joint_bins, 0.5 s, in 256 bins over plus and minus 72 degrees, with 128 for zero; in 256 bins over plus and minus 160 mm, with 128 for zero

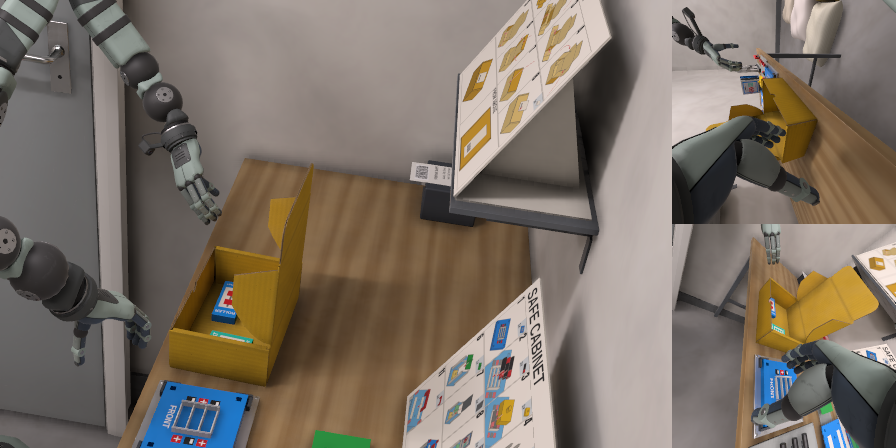R joints 158 41 21 127 17 -15 -61, 428 -164 923, 0 0 -100, 64 77 0, 70, tips 12 -2 104, 17 81 105, 3 81 105, -11 81 102. L joints 164 44 -19 125 -20 -11 -131, 464 284 888, 64 7 -77, -11 99 -1, 78, tips 13 6 105, 18 -85 106, 3 -85 105, -11 -85 102. Torso joints 616. Base. Camera 790 -1135 1812, -6 84 -54, 99 14 10

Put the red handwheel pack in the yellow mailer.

128 128 128 128 128 128 128 224 128 128 128 128 128 128 128 128 128 128 128 128 128 127 128 128 128 128 128 247 128 128 128 128 128 128 128 128 128 128 128 128 128 190 128 128
